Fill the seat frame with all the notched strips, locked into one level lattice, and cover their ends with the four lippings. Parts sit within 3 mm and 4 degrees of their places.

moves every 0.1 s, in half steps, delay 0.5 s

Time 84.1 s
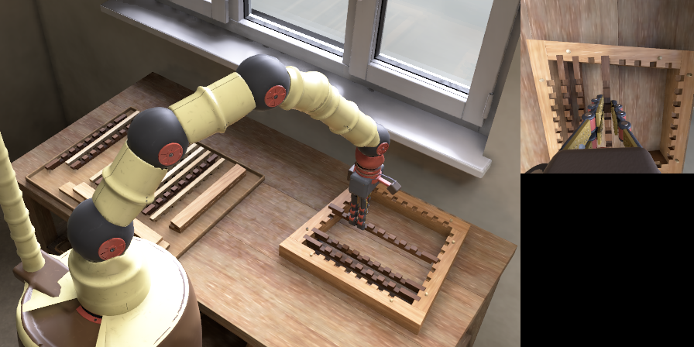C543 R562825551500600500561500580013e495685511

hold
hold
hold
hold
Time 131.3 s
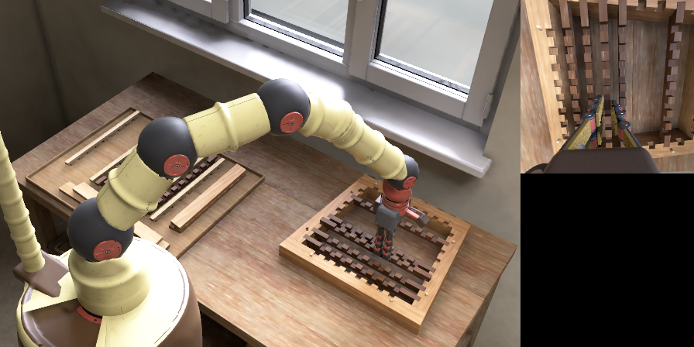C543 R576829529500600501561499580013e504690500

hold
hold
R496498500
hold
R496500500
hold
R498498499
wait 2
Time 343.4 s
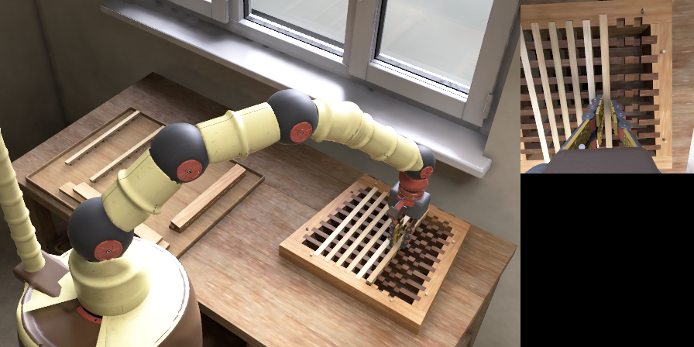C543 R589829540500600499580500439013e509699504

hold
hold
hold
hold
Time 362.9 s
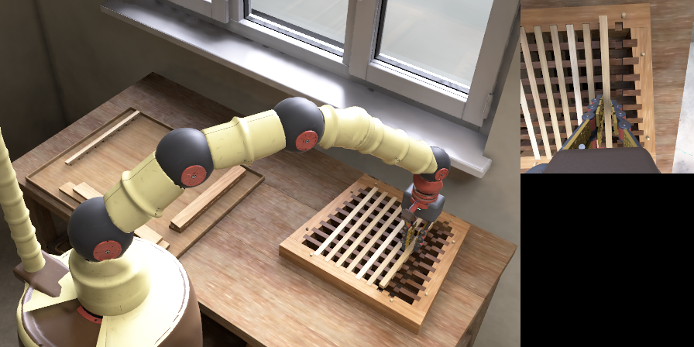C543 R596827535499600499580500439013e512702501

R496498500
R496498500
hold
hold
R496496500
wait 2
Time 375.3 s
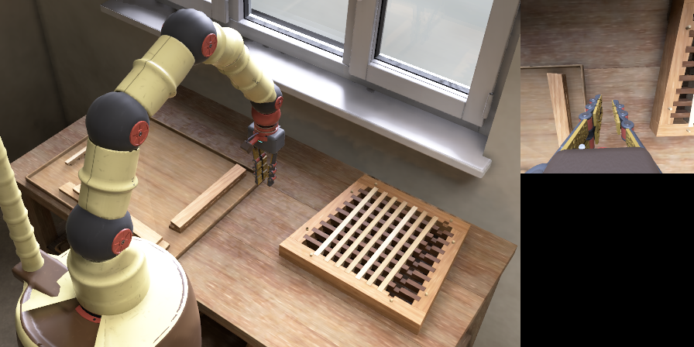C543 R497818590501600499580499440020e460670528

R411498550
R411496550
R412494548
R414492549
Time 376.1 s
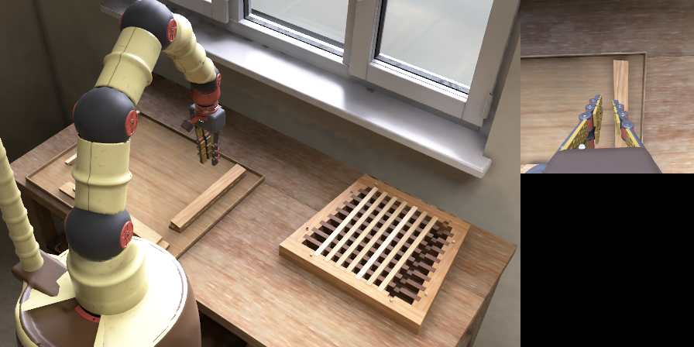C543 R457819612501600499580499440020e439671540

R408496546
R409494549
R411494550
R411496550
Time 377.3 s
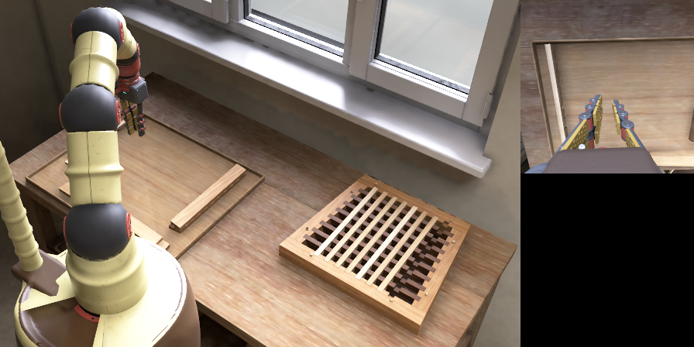C543 R399818644501600499581499441020e409685556

R443518534
R460532525
R473540514
R488542505
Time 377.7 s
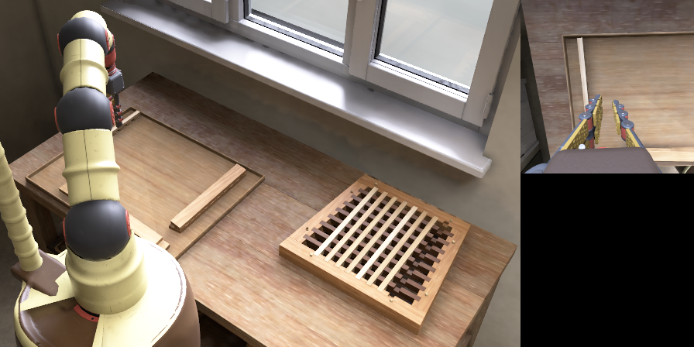C543 R381818654501600499581499441020e399693562

R498536499
R503530495
R503524495
R500516496500500500500
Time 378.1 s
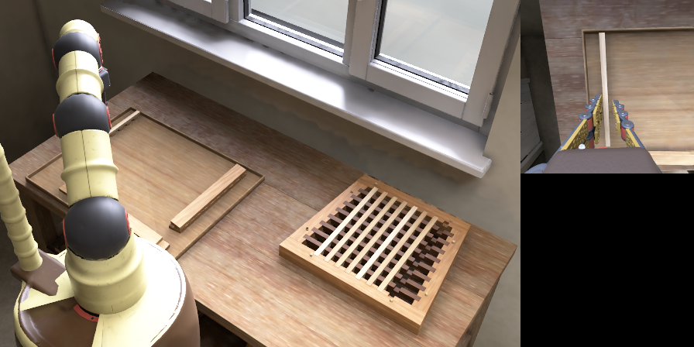C543 R370823662501600499581499441020e393705566

R499510497
R499504497
hold
hold
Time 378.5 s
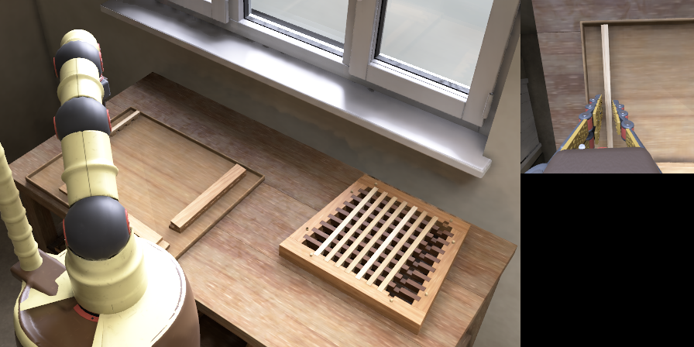C543 R369832662500600499581499441020e392712568

hold
hold
hold
hold
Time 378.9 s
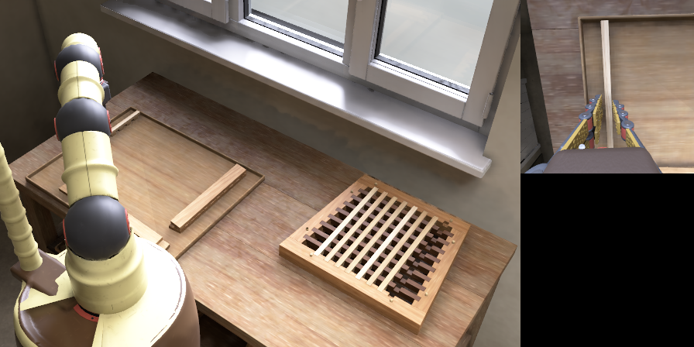C543 R369834662500600499581499441020e391715569

R503496495
R504496493
hold
R502494497
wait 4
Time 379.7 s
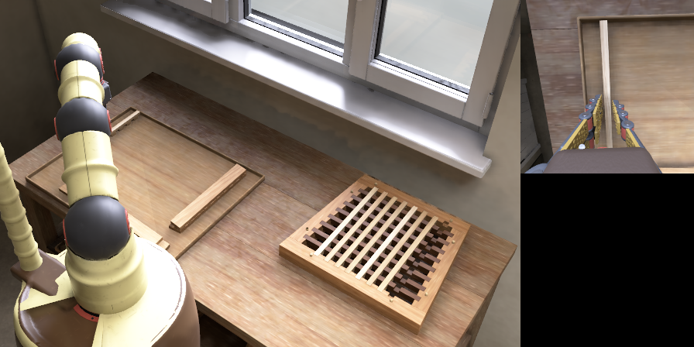C543 R369834662500600499581499441020e392714569

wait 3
R500498496
R502500497
R500504496
R500504496
R501504494
R500504496
R500502496
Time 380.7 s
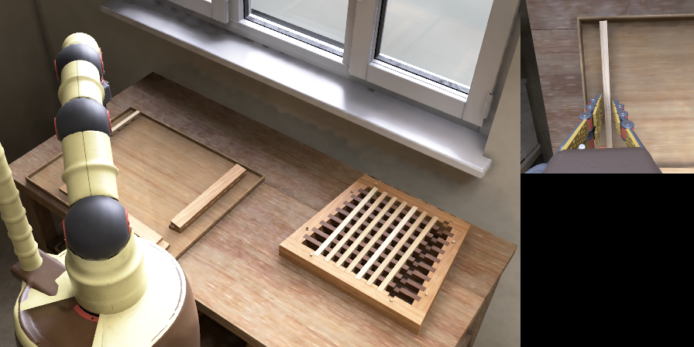C543 R370835662500600499581499441020e392714569

R499500497
hold
hold
hold
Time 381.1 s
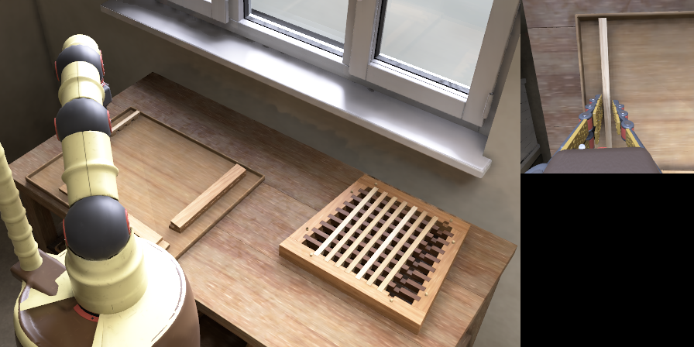C543 R370836661500600499581499441020e392715569

hold
hold
R500496496500500500489
hold
hold
R501496498
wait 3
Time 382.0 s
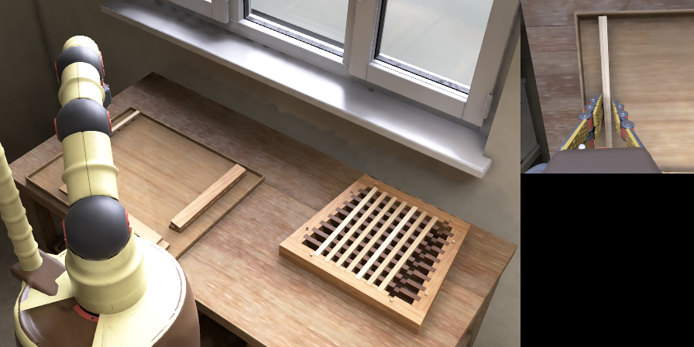C543 R369837661500600499581499441020e392716569

R500496496502500501496
R500496496500500500504
R500496496500500500500
hold
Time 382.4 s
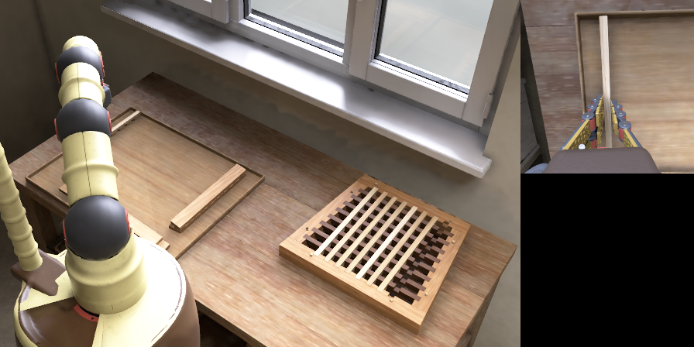C543 R369837662500600499581499441014e392717569

hold
hold
hold
hold
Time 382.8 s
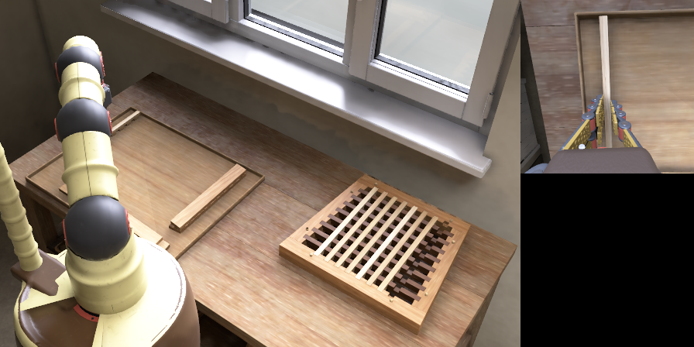C543 R369837662500600499581499441013e392716569

hold
R502488497
R504480498
R501466498
R500456496
R505444491
R517438487
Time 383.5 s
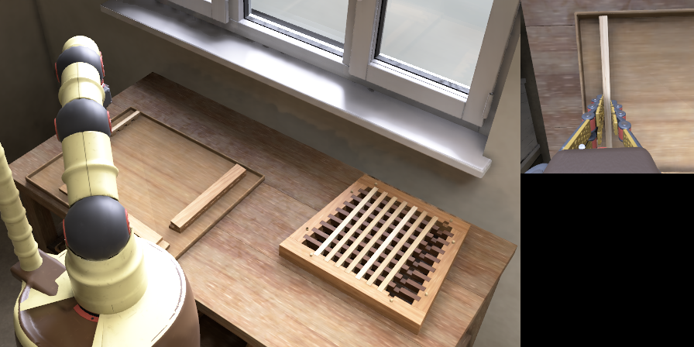C543 R369837661500600499581499441013e392716569

R540446475
R564464461
R584484454
R593492455
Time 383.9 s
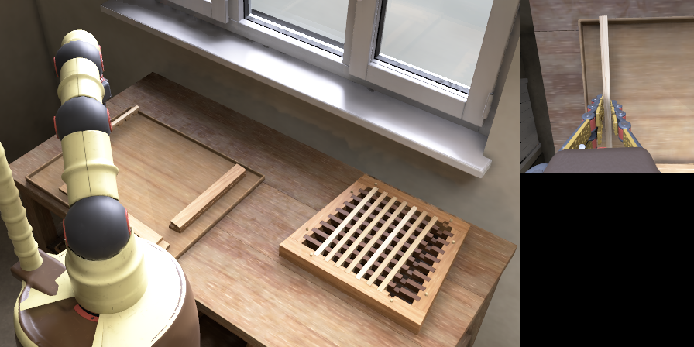C543 R370831661500600499581499441013e392712568

R592496449
R589496446
R589494443
R589492443
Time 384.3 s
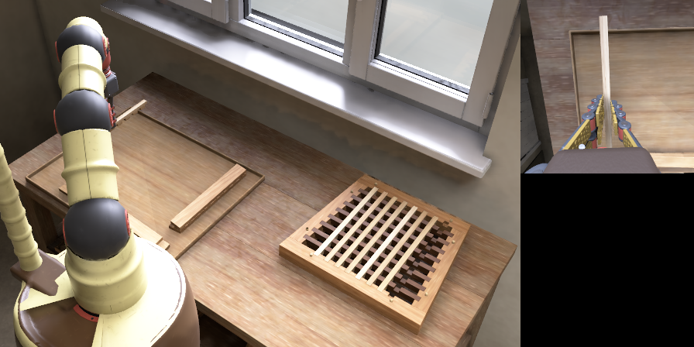C543 R380822656500600500581500441013e397700564

R589490446
R591490447
R591490447
R591490447
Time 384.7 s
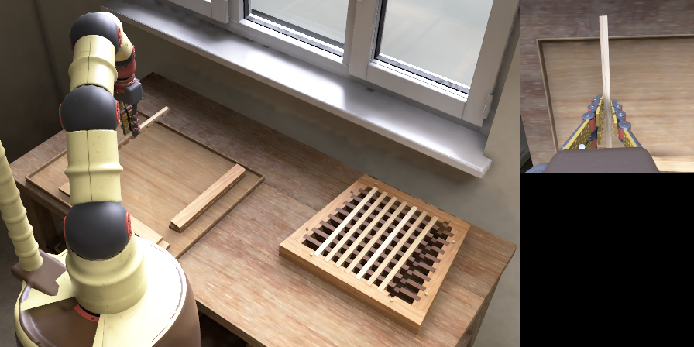C543 R399822645500600500581500441013e407689559

R589494446
R589496446
R590496448
R592496449
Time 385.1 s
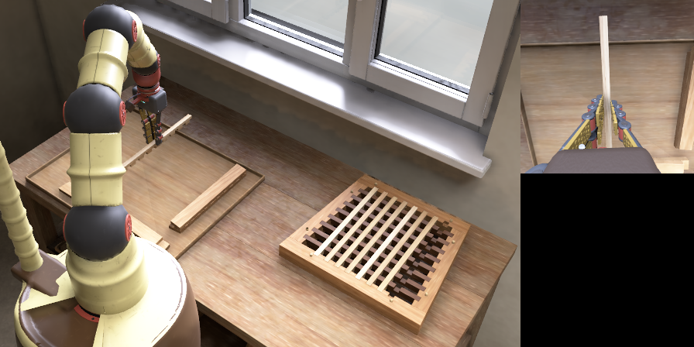C543 R418821634500600500581500441013e417682554

R589494450
R588494447
R588494445
R590492444
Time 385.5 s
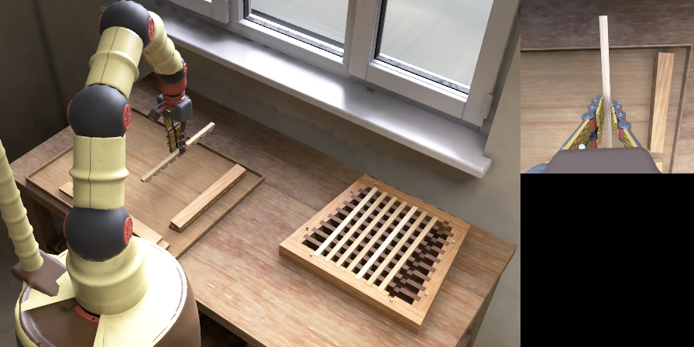C543 R438820623500600499581500441013e427676548

R590492444498502499500
R591494447
R589496450
R588498452
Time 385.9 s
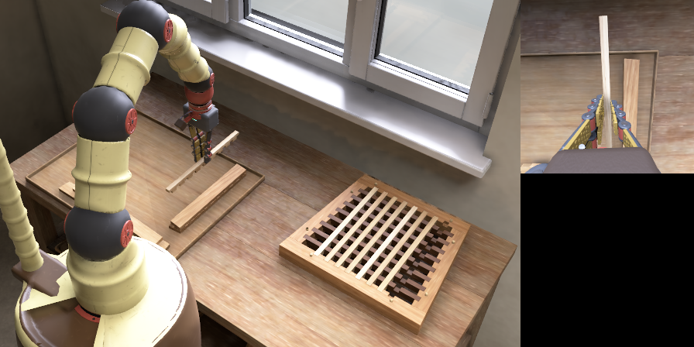C543 R457820612500600500581500441013e437673542

R587498449
R587498446
R589496446
R590494444
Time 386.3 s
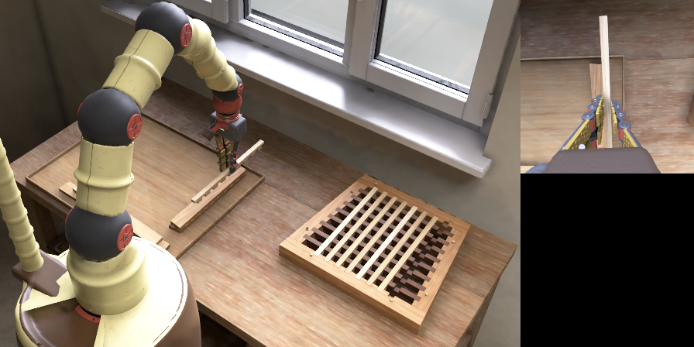C543 R476820601499600499580500440013e447671537

R590496444
R589496446
R588494447
R587492449
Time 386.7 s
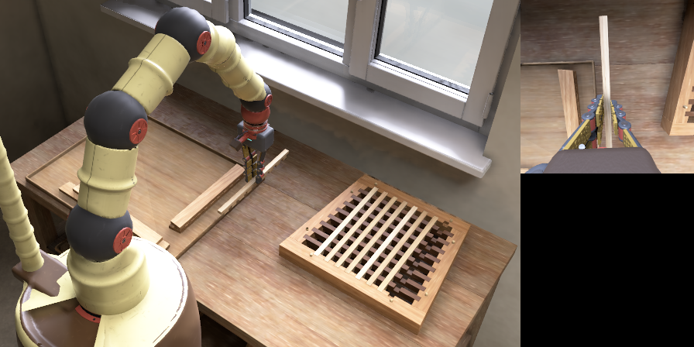C543 R495820591499600499580500440013e457671531

R586494451
R586496451
R589496450501502498500
R593494448
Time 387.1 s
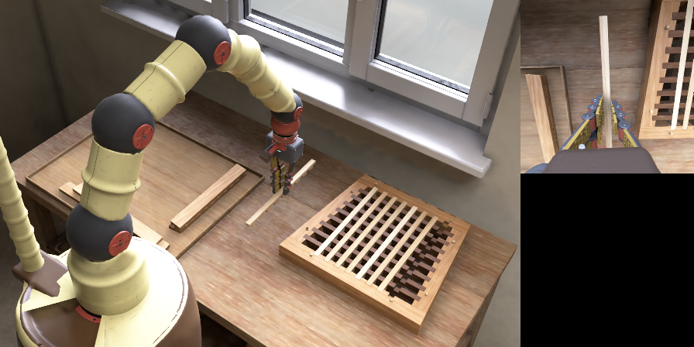C543 R514820579499600499580500440013e467672525

R593492448
R587494446
R584498451
R583498456
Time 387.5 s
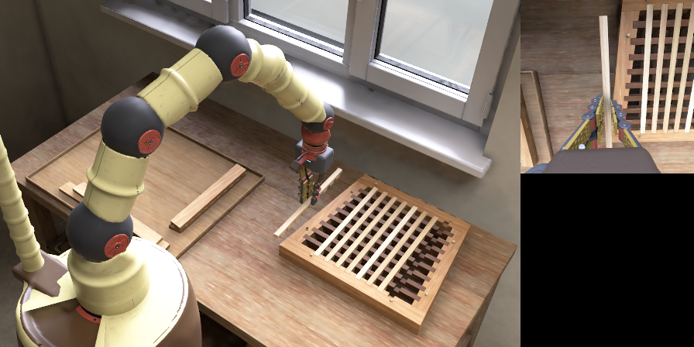C543 R533819569499600499580500440013e477674519

R584500454
R585498450
R585496450
R584494454
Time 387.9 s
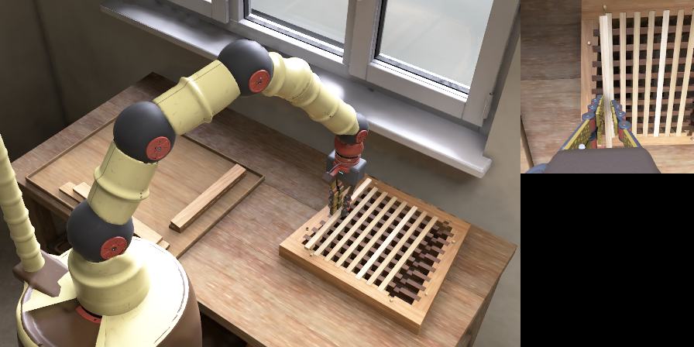C543 R552819558499600500580501440013e487677513

R582492455
R577490455
R569490457
R562492462
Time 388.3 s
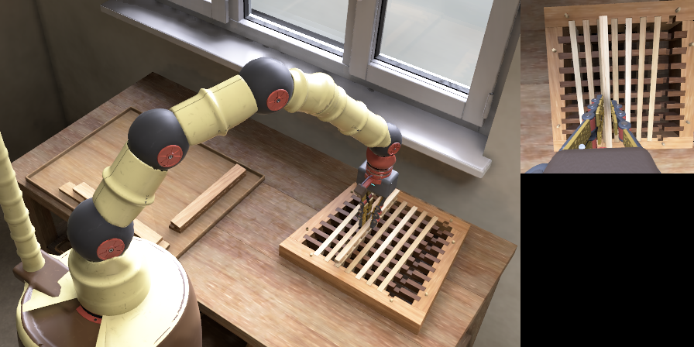C543 R571819548499600500580501440013e497684508

R554498467
R545502471
R533512480
R520522489
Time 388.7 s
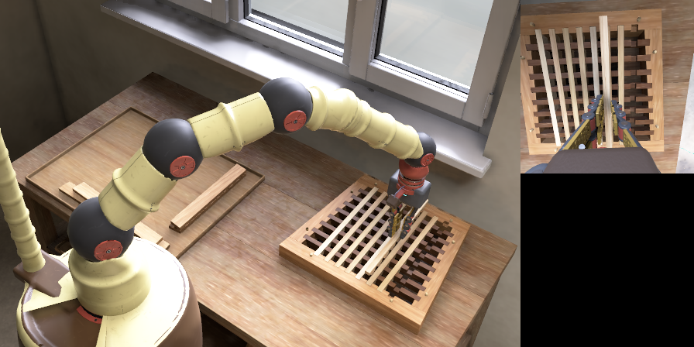C543 R589818538499600500580500440013e506691502

R508526493
R502522497
R499516497
R498510499
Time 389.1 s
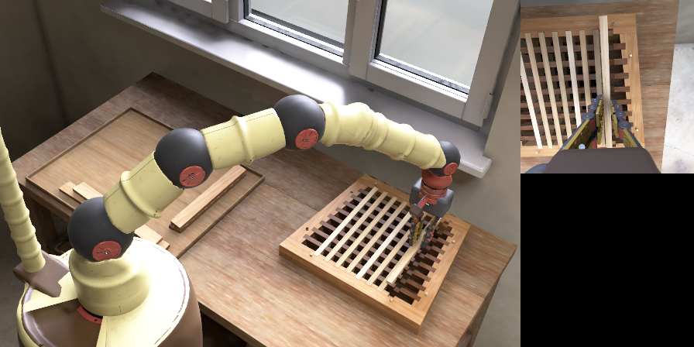C543 R600819531499600500580500440013e512699499

R498504499
hold
hold
R496494500
